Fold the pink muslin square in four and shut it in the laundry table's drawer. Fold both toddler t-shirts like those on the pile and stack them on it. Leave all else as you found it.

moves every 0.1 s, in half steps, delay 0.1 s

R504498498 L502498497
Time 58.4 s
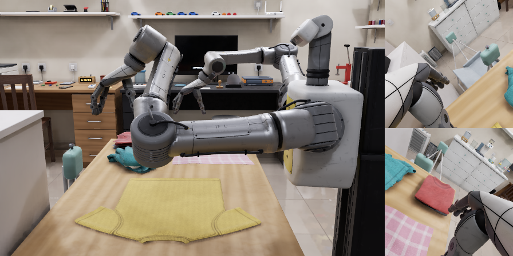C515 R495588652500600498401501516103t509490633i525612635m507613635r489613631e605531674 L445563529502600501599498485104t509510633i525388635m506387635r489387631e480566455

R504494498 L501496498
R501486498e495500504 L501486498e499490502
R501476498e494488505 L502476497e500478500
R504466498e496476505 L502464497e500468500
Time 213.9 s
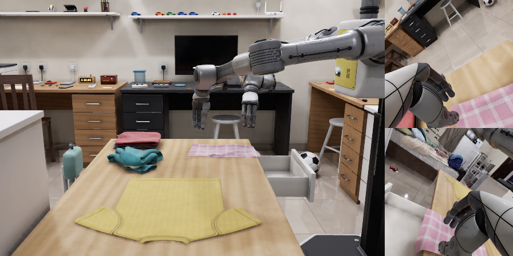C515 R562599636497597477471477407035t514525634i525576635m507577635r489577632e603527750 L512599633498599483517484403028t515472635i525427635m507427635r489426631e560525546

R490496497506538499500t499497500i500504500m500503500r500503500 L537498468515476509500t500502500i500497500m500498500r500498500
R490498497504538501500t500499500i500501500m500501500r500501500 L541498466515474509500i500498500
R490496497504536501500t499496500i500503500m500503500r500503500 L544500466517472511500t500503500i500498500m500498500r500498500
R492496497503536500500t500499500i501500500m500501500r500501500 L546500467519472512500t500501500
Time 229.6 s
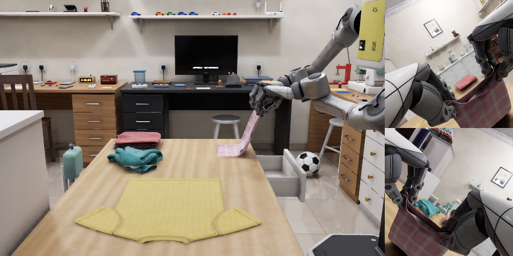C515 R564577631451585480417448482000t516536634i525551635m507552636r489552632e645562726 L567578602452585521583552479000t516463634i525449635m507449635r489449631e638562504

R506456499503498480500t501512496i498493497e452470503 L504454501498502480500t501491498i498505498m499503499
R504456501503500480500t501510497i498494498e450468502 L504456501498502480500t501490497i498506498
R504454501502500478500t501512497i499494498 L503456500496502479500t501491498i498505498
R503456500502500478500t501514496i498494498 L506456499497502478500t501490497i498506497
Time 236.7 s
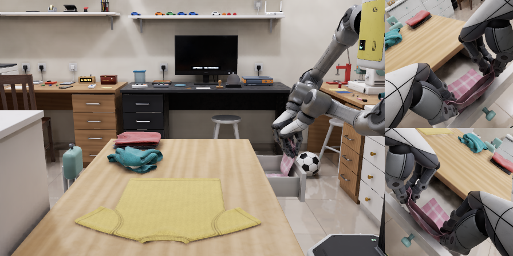C515 R597621630521597489404518479000t516536634i525550634m507551636r489552632e649567723 L600620602522597511595482475000t517462634i525449635m507449635r489449631e644567508

R483480502499500504500t501515495 L486480499t501485495e482490496
R479474501499498507500t501515495 L481472498501500506500t501485495e479488494
R476468502498498509500t501515495 L476468499501500508500t501485495
R473462502498500509500t501515495 L474466498503500510500t501485495
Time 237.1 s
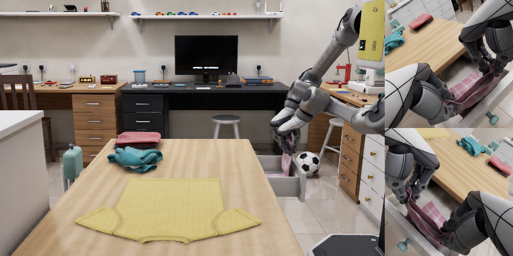C515 R594618630518598488404515478000t516536634i525550634m507551636r489552632e647566723 L598616602519598511595484475000t517462634i525449635m507449635r489449631e641566507

R472458501498500509500t501515495e478484506 L471462498503500510500t501485495
R470458499498500509500t501515495e474484505 L468458498503500510500t501485495
R469458501498500509500t501515495e476486504 L467458500501500508500t501485495
R469458501498500509500t501515495e478486503 L469458501501500508500t501485495
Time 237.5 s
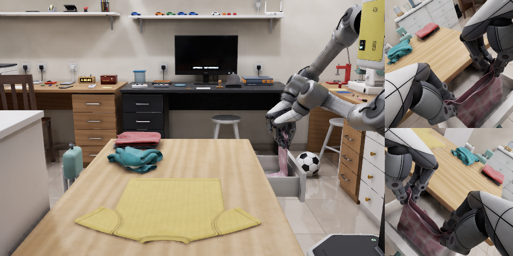C515 R588610630512598487403509478000t516536634i525550634m507551636r489552632e643563724 L591609602513598513596491475000t517462634i525449635m507449635r489449631e638564506

R469458501498500509500t501515495 L469456501503502510500t501485495
R469460501498500509500t501515495 L470458502504502508500t501485495
R469460501498500509500t501510497i499496498m499497498 L470460502502500507500t501486496i498507497m499504498
R469458501498500506500t500506498i499498499 L469458501501500506500t501488496
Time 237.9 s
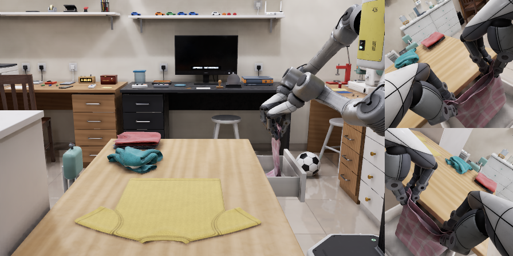C515 R581601630506599485402503478000t516536634i525550634m507551636r489552632e639560725 L584601602507599514597497474000t517462634i525449635m507449635r489449631e634561506

R466456501498500506500m500498499 L467458500501500506500t501492498i499504499m499503499
R463456502498500506500t501507498 L464454497502500507500t501493498m500502499e468476498
R460452502499500507500t501507498 L466454499502500507500e468474498
R463456502t501507498 L466454499501500506500t501493498
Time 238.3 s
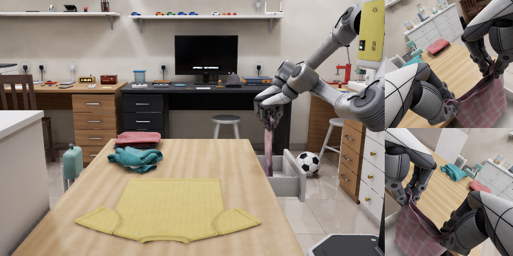C515 R573592631501599484402498478000t516535634i524549634m507551635r489552632e634557725 L576592602503599515597501474000t516462635i525448635m506449636r489449631e628557506

R468460503499500504500t501507498 L468460498502500504500t501493498
R473470502499500504500t501507498e476480502 L473468499502500504500t501493498
R479476501499500504500t501509498i499497499m499498499 L477478500t501492498
R483486502499500504500t501510498m499497499 L480486500499500504500t501491497i498506497m500503498
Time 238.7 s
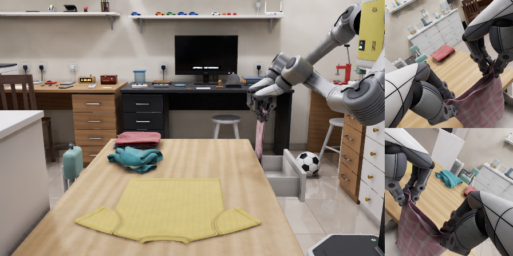C515 R565584631498599483403495478000t516535634i524549634m507551635r489552632e628553725 L569584602500599517597505474000t516462634i525448635m507449636r489449631e623553506

R486490502t501512497i499496498m500497498 L484492501t501489497i498507497
R490494503t501513496i498494497 L490494500500500503500t501488496i498508497m499504498
R494498501500500503500t501513496i498493497m500496498 L496498499t501487496i497509497
R500504500t501514496i498492497 L498504499t501488496i497508497
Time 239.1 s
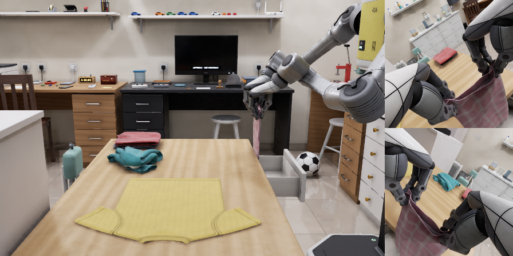C515 R561582631497598483403493478000t516537634i525551635m507551635r489552632e627551725 L565582603498599516596507474000t517461634i526448635m507448636r489449631e621552507

R503510500t501513496 L501510498t501487496
R503520500t501513496 L503518500502500501500t501485495i497509496m500505497
R502526501t501514496 L502526501t501485495
R502528501t501514495 L502530501t501485495
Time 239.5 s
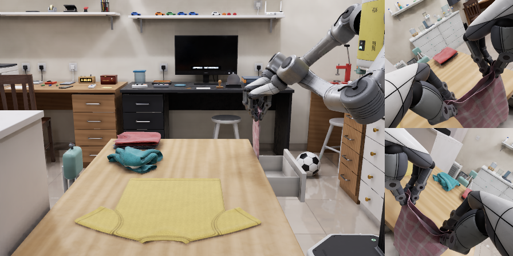C515 R561585631496598483403492478000t516537634i525551635m507551636r489552632e628552724 L565584603497599517596507474000t517461634i525448635m506449635r489449631e622553507

R504528501t501514495 L503528500t501486495m500505498
R507526501498500499500t501514495 L506526499498500499500t501486495
R511522499500500497500t501511496i497494497 L510526500t501486495
R514522498501500496500t501513496i497493497 L516524499500500497500t501488496i498508497m499504498e506504499
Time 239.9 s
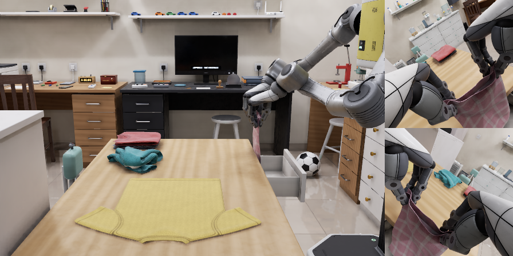C515 R562591631496598483403492478000t516537634i525551635m507551636r489552632e631555724 L565591603498599517596507474000t517461634i525448635m507449636r489449631e625555508

R518524499502500494500t501512497i498494498 L520524498499500494500t501492498i499506498m499503499
R521526499502500494500t501508498i499497499m500498499 L522524497498500493500t501493498i499505498
R523528500501500496500t500506498i499497499m500499499e508504499 L525526497t501493498
R526530500501500496500 L527528498498500496500t501493498
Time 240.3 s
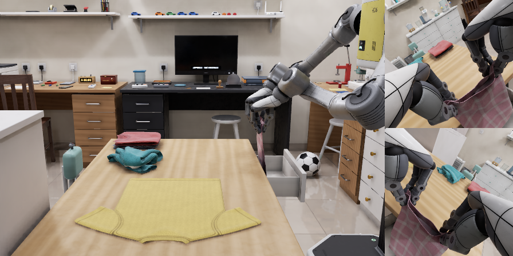C515 R565596631500599484402496478000t516537634i525551635m507551636r489552632e633557723 L568596603501599516597503474000t516462635i526449635m506449636r489449631e627557507

R531532499502500494500t500507498 L531530499498500493500t501492498
R534534499502500494500t501508498i499495498m499498499 L533532500498500493500t501491497i498504498m500502498
R534532499502500494500t500507498i499496498 L536532500499500494500t501492498
R535532497502500494500t500506499 L536530500499500494500t501492498m500502499
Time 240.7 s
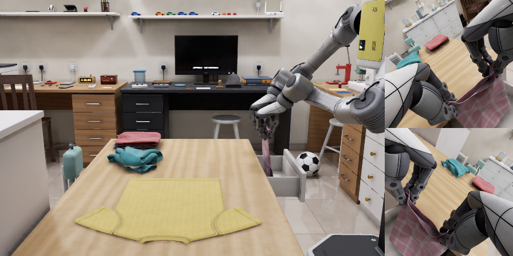C515 R571604631504599485402500478000t516537634i525551635m507551635r489552632e636559723 L575603602505599514597499474000t516463635i525449634m506449636r489449631e631560508

R537532498501500493500t500506499 L536528500498500493500t501492498i499503499
R537532498501500493500t500505499 L536530500498500493500t501492498
R536530500502500494500i499496499 L536530500499502494500t501492498
R536528500501500496500t500505498 L534530501499502494500t501492498e514508498
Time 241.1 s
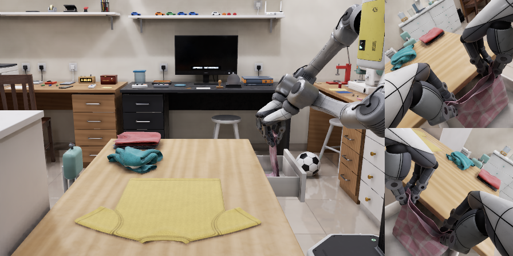C515 R579611630509599486403505478000t516538634i525552635m506551635r489552632e641563723 L582609602510599513597494475000t516463635i525449635m506449636r489449631e635563508

R534526499501500496500t500505498 L531526499498500496500t501492498e510506500
R528524499501500496500t500506498 L528524499498500496500t501492498
R524518498501498496500t500506498 L526522500499500494500t501492498
R521514499501498496500t500506498e503500502 L521518499t501492498
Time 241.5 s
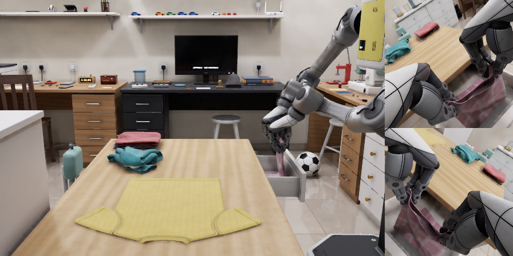C515 R585617630512598486403509479000t516537634i525551635m506550635r489552632e645565722 L589616602513598512596491474000t516462635i525449635m506449636r489449631e639565508

R516512499t500506498e502500501 L516512499500500497500t501492498
R510506500t500506499 Lt501492498
Rt500506499 L504500501t501492498
L503498500t501492498
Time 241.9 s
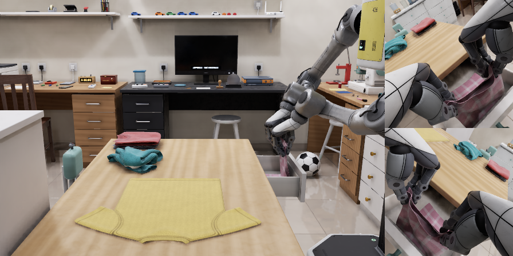C515 R589620630514598487403511478000t516537634i525551635m506550635r489552632e646566723 L592619602515598512596488474000t516462635i525449635m506449636r489449631e641566508

Rt500506498 Lt501492498
Rt500506498 Lt501492498
Rt500506498 Lt501492498
R500498500t500506498 Lt501492498
R494502501500500503500t500506498 L497504500500500503500t501492498
R490508500501500506500t500506498 L491508498499500507500t501492498
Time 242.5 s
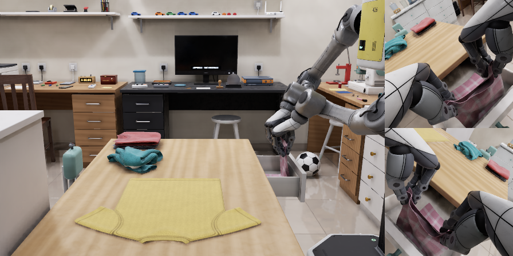C515 R588620630514598487403511478000t516537634i525551635m506550635r489552632e646566723 L592619602515598512596488474000t516462635i525448635m506449636r489449631e641566508

R486512502499502507500t500506498 L488512499500500510500t501492498
R485514503500502510500 L484514501501500511500t501492498
R482514504500500513500t500506499 L483516499501500511500t501492497i499505498
R482518504499500514500t501507498i499496498 L480516500500500513500t501490497
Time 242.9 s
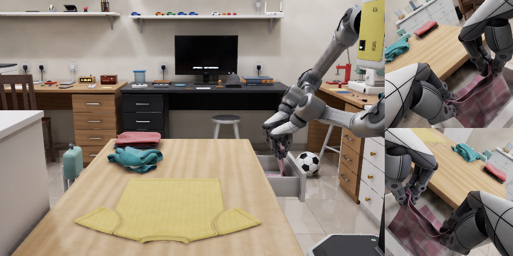C515 R585622631508599487402505478000t516537634i525551635m506550635r489552632e648567722 L588622602509599512596495474000t516462635i525448635m506449636r489449631e642567509

R482520504499500514500t501509498i499495498m500498499 L480518500502500514500t501489496i498506497m500503498
R483522502499500514500t501510497i498494497m500497498 L481520498502500514500t501487496i498506498
R482520501499500514500t501511496i498493497 L482520496502500514500t501485495i498507497m500504498
R483522502497500513500t501512496i497492497m500496498 L481518498502500514500t502484495i498508497
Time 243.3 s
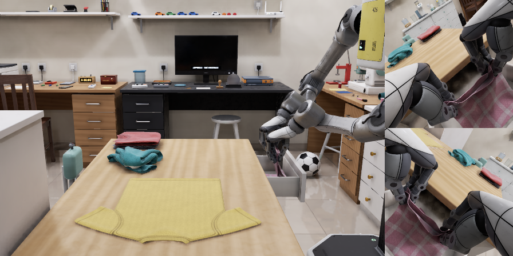C515 R580626631498599486403495478000t517538634i525552635m506551635r489552632e650569720 L584626602499599513597504474000t516462634i525449635m507449635r489449631e645569510

R486522502499500512500t501513496 L483520499503500512500t502484495m499504498
R486522502499500512500t501513496e511508493 L486522499503500512500t501485495e509508507
R488524503497500513500t501513496e513510493 L486524499503500512500t501485495
R488526503497500513500t501513496 L484524498503500512500t501485495
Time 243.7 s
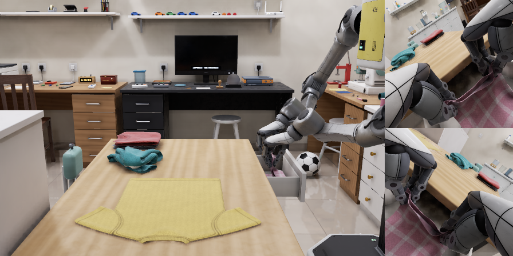C515 R576631631490598485403487478000t516538634i524551635m507551635r489552632e653571718 L580631602491599515596513474000t517462634i526449635m506449636r489449631e647571511

R488526503496500515500t501513496 L485524496505498514500t501485495
R486524502496500515500t501513496 L487524497505498514500t501485495
R488524503497500513500t501513496 L488526499503500512500t501485495
R489522504497500510500t501513496 L490524497503500512500t501485495
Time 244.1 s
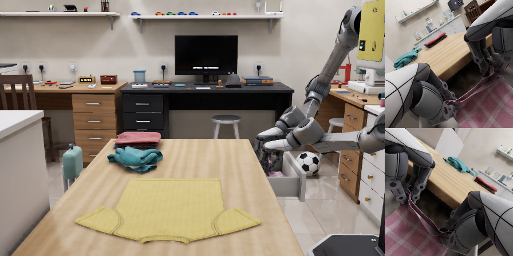C515 R573636631480597483405477478000t516538634i524551635m507551635r489552632e658574716 L576636602482597517594522475000t517462634i526449635m506449636r489449631e652574514

R492522501497500510500t501513496 L491522498504500511500t501485495
R493522502497502510500t501513496 L490520500503500510500t501485495
R493522502498502509500t501513496 L488520499503500510500t501485495
R490524503497500508500t501513496 L487522497504500508500t501485495
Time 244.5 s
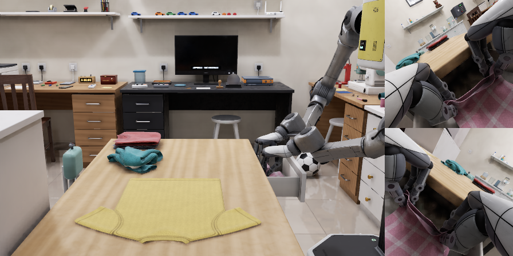C515 R571640631473595481407470479000t516538634i524551635m507551635r489550631e662577711 L574641602474595519592530476000t516462634i526449635m506450635r489451631e656577518

R492520501497498508500t501513496e509508485 L487520497502500507500t501485495
R493518502498500506500t501513496e508506486 L487518497502500504500t501485495
R493514502499500504500t501513496 L488514499502500504500t501485495
R494510501499500504500t501513496 L490510497t501485495
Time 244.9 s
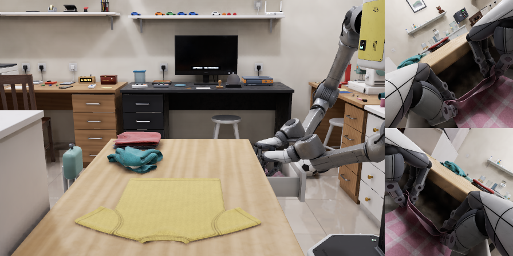C515 R569645631468593480409465480000t516538634i524551635m507551635r489551631e665579708 L573645602469593520590535476000t516462634i525449635m506450635r489451631e660580522

R496506502t501513496 L491506498503502500500t501485495
Rt501513496 Lt501485495
Rt501513496 Lt501485495
Rt501513496 L494498498500500497500t501485495
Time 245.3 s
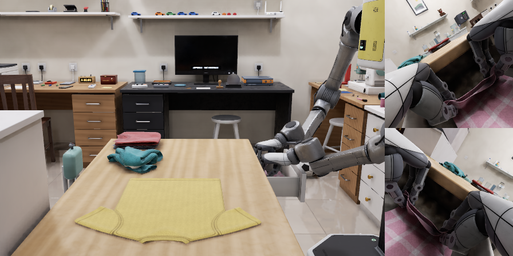C515 R569646631466592480410463480000t516538634i524551635m507551635r489551631e667580706 L572647602467592521590538476000t516462634i525449635m506450635r489451631e661580523

Rt501513496 Lt501485495
Rt501513496 Lt501485495
Rt501513496 Lt501485495i497508497
Rt501511496i499495498m500499498r499503500 L497498498t501487496i498505498m500501498r500496501
R502500501t501508498i500501499m500503499r499505500 Lt501490498i499500499m500498499r500495501
R503498502t500502500i501512502m500509500r500510500 L500496497t500497500i500491501m500490501r500493500e487494490
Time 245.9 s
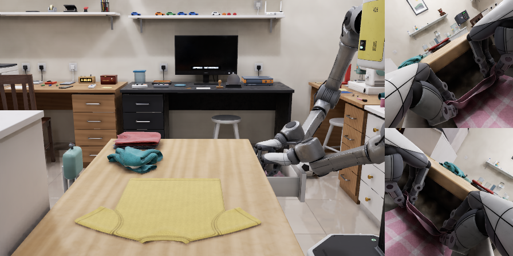C515 R569646631466592480410462480000t517538634i525552635m507551635r489551631e667580706 L572647602467592521590537476000t517462634i525449635m506449635r489449631e661580523

Rt501504500i500507500m500507500r500506500 L500494497t501495500i500491502m500494500r500494500
R502494501t500499501i500509500m500510500r500507500 L498492499t500499500i500489501m500491501r500490501
R503490500t500499501i500502500r500508501 L500490500t500499500i500497499m500494500r499493501
R503486500t499495500i500504500m499511501r500511501 L500486500t500503500i500498499m500490501r499490500
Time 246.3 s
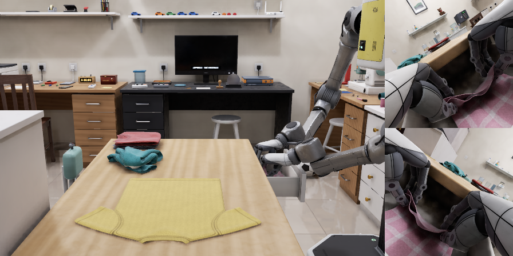C515 R570646631467592480409463480003t517541634i525561635m507559634r489559630e668581706 L573647602468592521590537476002t517458635i525438637m506442635r489442631e661580522

R503482500t500498500i500501500 L500480500t500501500i500502499m500493501r499494500
R501474498t499496500i500504500m499511502r500510500 L500474500t499504500i500498500m500490501r500491500
R500466497t499494500i500506500m500514501r500512500 L500466500t499506500i500495500m500488501r500487500
R498460499t499492500i500508500m500517501r500515500 L500460500t499509500i500491500m500483500r500485500
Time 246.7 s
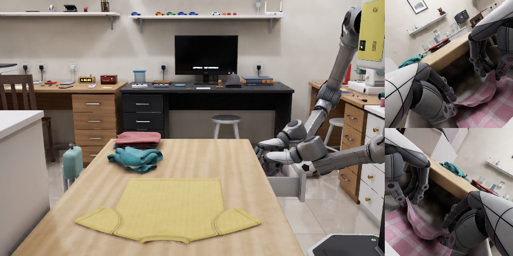C515 R572644631467592480409463480012t516537634i525565635m506565634r489565630e669580707 L575645602468592521590536477007t517461635i525438635m506438634r488438630e662580521

R496454499501498498500m500517501r500516500 L496454499498502499500t499508499i500492500m500482500r500483501
R493444499502498497500m500517502r500516501 L492444497497502498500t499505500m500482501r500480501
R490434500502498497500t500499500i499500500e463476535 L488436496497500498500t500501500i499500500m500483503r500483502
R488444506503498492500i500499500m500515502r500513501e456474537 L486446495496500492500t500501500i500499500m500483503r500485501e455476470
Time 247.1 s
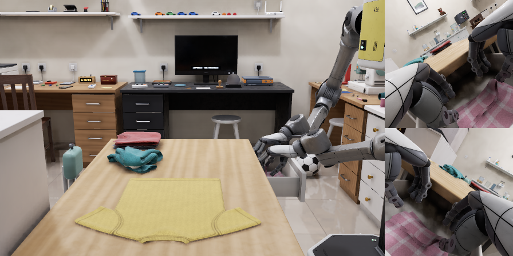C515 R574637631468593479409464480025t515530634i525572635m506571634r489574630e669579710 L578637602469593521590536477024t515470634i525429635m507429633r489427630e663579518

R485448506503498490500t500501500m500509501e455474538 L482448496497502488500t500499500i500501500m500489502
R489442507504498488500m500499501r499499501e452472539 L485442493495502486500m500500501r499500501
R491434508505498486500t500502500i500499500m500497501r499498501e448468538 L488432493495502486500t500499500m500502501r499501501
R494434508504498485500r499498501e450468535 L493434492495502486500t500499500m500503501r499501502
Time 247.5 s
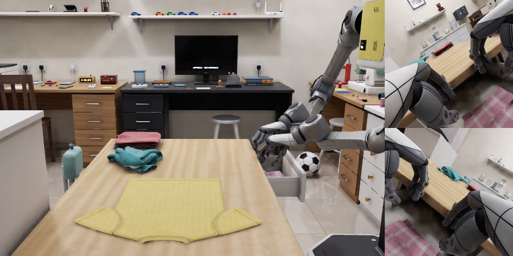C515 R574626632473594481407470480026t515531634i525571635m506575635r489576631e663575717 L577626600475595519593529477025t515469634i525430635m507426635r489425631e657574512

R505440504503500487500t500502500i500498500m500495500r500495500e458472528 L504440495497502488500t500499500i500501500m500505500r500504500
R512446504503500490500t500504499m500499499r500496500e467476523 L509446495497500490500t500499500m500500499r500505500
R510458503503498492500t500499500i500499500m500499500r500500501 L510458497496500492500t500494498i500503499m500500499r500503500
R506474502502498494500t500501500m500499500r500498500 L507476498t500499500i500501500m500502500
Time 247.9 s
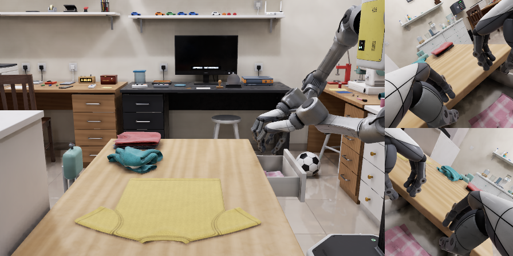C515 R574615634481597483405478479020t516534634i525569635m506571635r489570631e655569723 L577615599483597517595521475022t516468634i525431635m507429635r489430631e649569506

Rt500505499i500497499m500497500r500499500 Lt500496499i500502499m500502500
Rt500499500i500500501m500499500 Lt500493498i499504499m500503500
Rt500499500i500501500m500499500 Lt501488496i499506498m500503499
Lt500491497
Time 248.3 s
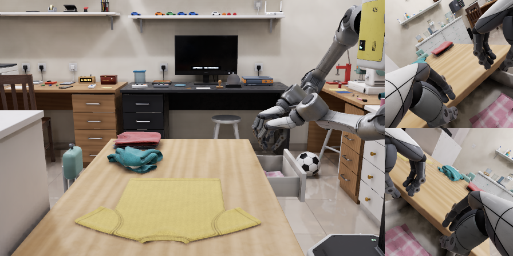C515 R574613634484597483405480478017t516534634i525568636m506569635r489570631e653567724 L578613599484597516595520475012t517461632i524435634m507431635r489430631e647568506

Lt498508503i501495502m500500501
hold
L502496501t498510503
hold
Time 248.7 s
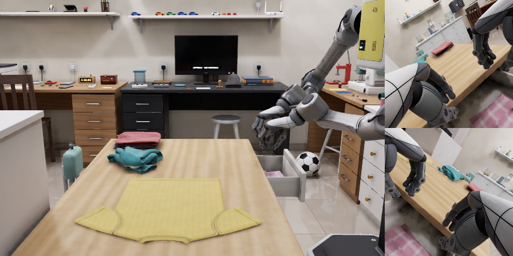C515 R574613634483597483405480478019t516533634i525569635m506569635r489570631e653567724 L578613599484597516595520475017t516465634i525432635m507432635r489430631e647568506

hold
hold
R505506496499500494500m500499500r500499500 L506506502501500493500t500499500i500502500m500501500r500501500
R511512496501500488500t500503500i500496500m500496500r500496500 L511514506498500486500t500496499i500503499r500504500
R514518495502500481500r500496500 L515518509496500482500t501491498i499505499m500503499r500504500
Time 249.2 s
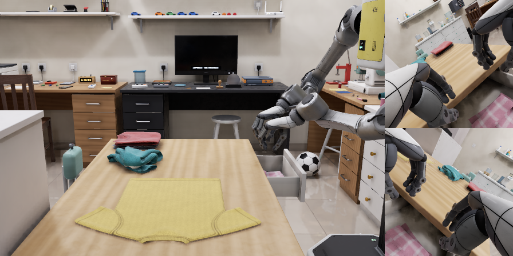C515 R575613633485597483404481478019t516533634i525569635m506568635r489569631e653567724 L578613599486598516595518475019t516467634i525431636m507432635r489431631e647568506

R516520495503500477500t501503500i500496500m500496500r500495500 L518520509496502479500t500498500i500503500m500503500r500502500
R518524494503500477500t500503500i500496500m500497500 L519524508497502478500t500501500i500499500m500501500r500503500
R519526489503500477500i500499500m500499500r500496500 L519526508497500475500t500498500i500502500m500501500r500505500
R517530491503500477500t500499500m500499500r500499500 L518528509496500476500t500500501m500502500r500503500
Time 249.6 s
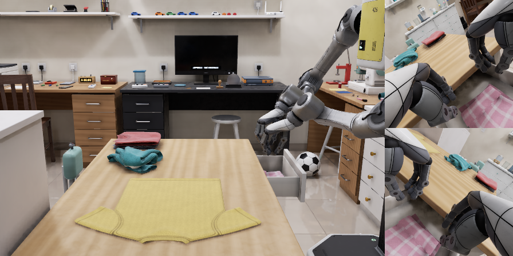C515 R578619632500599485403496478011t516537634i525564635m506564635r489564631e649567723 L582618601501599514597503474012t516463634i525435635m507435635r489434631e643567508

R515532491503500477500t500502500i500497500m500497500r500498500 L514530508496500479500t500498501i500504500m500505500r500503500e473496515
R511536493503500480500t500501500i500499500m500499500 L511536509496500479500t500502500i500499500m499500500
R508542493505500481500t500506499i499497499m500499499r500498500 L509542507495500481500t500495498i500502499m500501499
R509548492505500481500t500501500i500498500m500499500e477500477 L508548506496500482500t500498500i500501500m500501500
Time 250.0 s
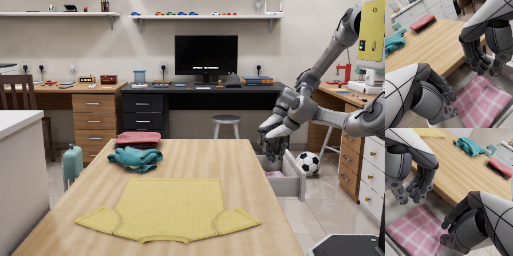C515 R582627631516598487403513478007t517538634i525562635m506561635r489562631e645567720 L586625603517598511596486474008t516462634i525438635m506438635r489439631e639567511

R507552491505500484500t500503500i500496500m500497500r500498500e478502476 L508552506495500484500t500497501i500503501m500504501r500502500
R506550495504500488500t500502501m500496501r500495500 L506552505495500486500i500502501m500504501r500505500
R505548496503500490500i500496500m500495500r500495500 L505550504497500490500t501496500i500505500m500505500r500505500
R502542501501500493500t501503500i500496500m500496500 L502544501498500493500i500505500
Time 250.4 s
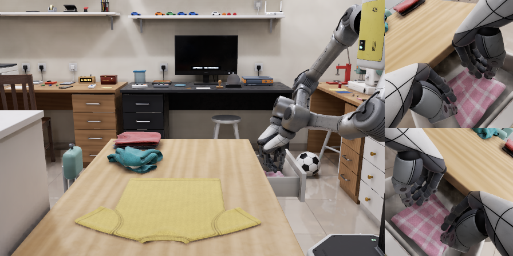C515 R584638629528596490406526479001t517541634i525559635m506559635r489559632e641568715 L587636604529595508593473475003t517459635i525439636m506440636r489441632e636568516

R500538500501500496500t500501500i499500500m500499500 L499538502t501495498i500503499m500502499
R500532500t501506498i499498499m500498499 L497530500t501490497i499505498m500503499
R499526502t501511496i499495498m500497498 L498526499500500500500t501486495i498507497m500504498
R499518502t501514495i499492497m500496498 L501520498t501487495
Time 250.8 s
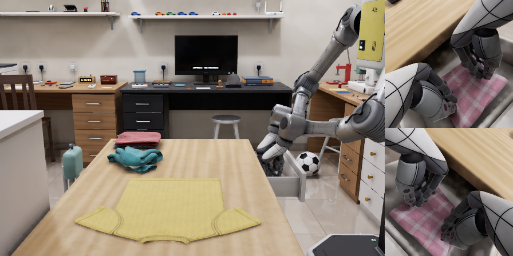C515 R584647629532594491407530479000t517544634i524557635m506556635r489555631e641569711 L587645605533594507592470475000t518454633i525443635m506444635r489444631e636570520

R500512500t501513495 L500512500t501489496i499508497
R500508500t501512496 L500508500t501489496
Rt501511496r500496500 L500504500t501489496
R503502500t501511496 L504502501500500500500t501489496e493496499
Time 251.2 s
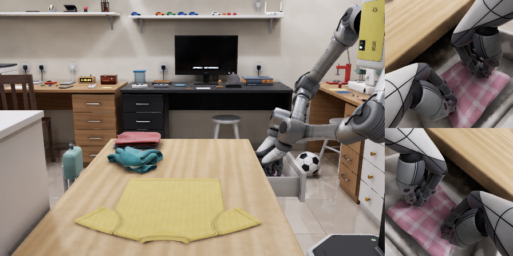C515 R583650630532594491407530479000t518547633i525556635m506554635r489555631e641570710 L587649604533594507592470475000t518452633i525443636m507445635r489444631e637571521

R507500498500500497500t501511496 L506498499498500499500t501489496e493496499
R511500499501500496500t501511496 L510498497500500497500t501489496e496498499
R514498501501500496500t501511496 L514498498499500494500t501489496
R517498501501500496500t501511496 L517498501t501489496
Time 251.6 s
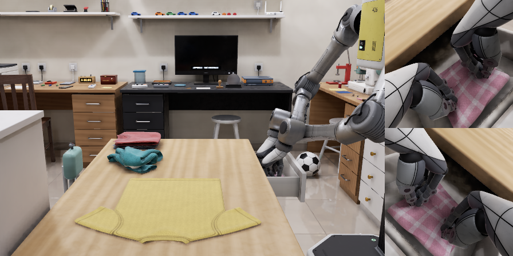C515 R584651629534594491407531479000t518547633i525556635m506554635r489551631e641570710 L588649604534594507592469475000t518452633i526443636m507445635r489444631e636570521

R517500501501500496500t501511496 L517498501498500496500t501489496
R518500499501500496500t501511496 L518498499499500494500t501489496m500503499
R517498498501500496500t501511496 L516498499499500494500t501489496
R514498498501500496500t501511496 L513498500t501489496
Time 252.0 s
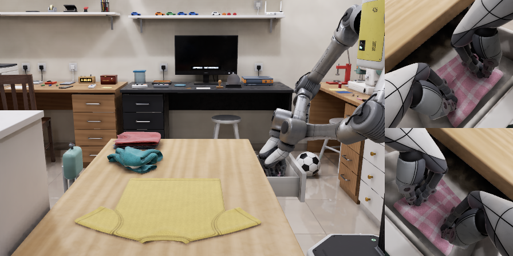C515 R588651630537593492408534479000t518547633i525556635m506554635r489551631e642571710 L591649604537593506590465476000t518452633i526443636m507445635r489444631e637571521

R508498499t501511496 L510498500500500497500t501489496i498509497
R506498499t501511496 Lt501489496r500504500
Rt501511496e492496501 Lt501489496
Rt501511496 Lt501488495m499504498
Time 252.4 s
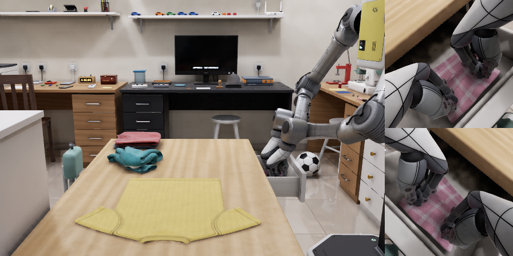C515 R590651629538592492409536479000t518547633i525556635m506554635r489551631e643571711 L593649604539592506590463476000t518452634i526443636m507445635r489445632e637571520

Rt501511496 Lt501488495
Rt501511496m500497499 Lt501488495
Rt501511496 Lt501489496
R500498500t501511495 L500498500t501489496
R497494500t501512495 L497494500499500502500t501489496
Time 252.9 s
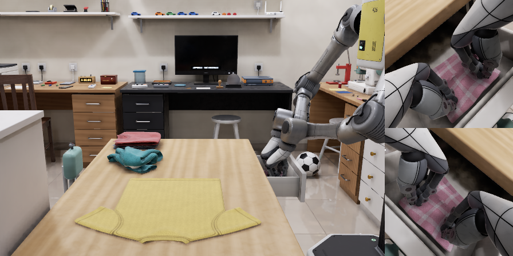C515 R590651629538592492409536479000t518547634i525556635m507554635r489551631e642570711 L593649604539592506590463476000t518452633i526443636m506446635r489448631e637571520

R493488499500500503500t501512495 L493488499499500504500t501488496m500503499
R490486500501500506500t501511496 L490486500501500506500t501488496
R490488500498500506500t501511496 L490488500502500504500t501488496r500496500
R486492502498500506500t501511496 L486494502502500504500t501491497i498508497
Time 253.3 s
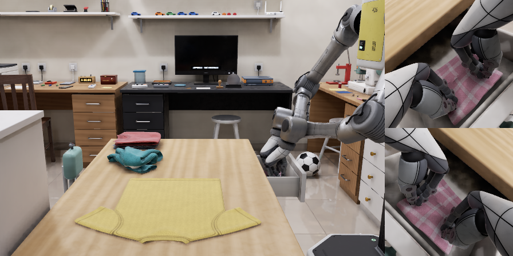C515 R588649629537593493408535479000t518547633i525556635m507554635r489551631e641570711 L591647604537593506590465476000t518452634i526443636m506446635r489448631e637570520

R483498502498500506500t501512496 L482498501502500507500t500492497i498507497m500502499r500497500
R482502501499500504500t501512496 L482502501t500493497i498507498
R486504502499500504500t501512495r500504500 L486504499502500504500t501492497
R493506502t501512495 L493506499500500503500t501491497i498508497m500503499
